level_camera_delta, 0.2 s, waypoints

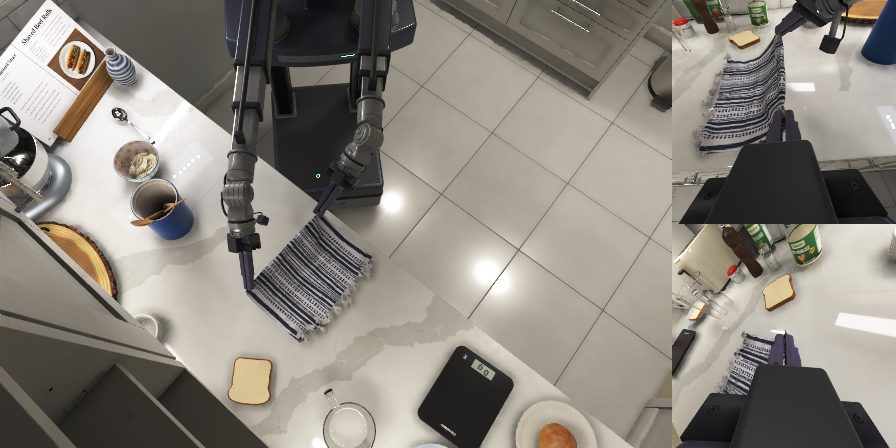R -229 1246 286, 7 56 -83, -80 52 29, 2. L -49 1245 490, -54 56 -63, -76 -2 65, 4. Camera 1343, 0 94 34, 100 0 0

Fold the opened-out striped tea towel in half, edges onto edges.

R477526519516504508502 L475525519511499488501
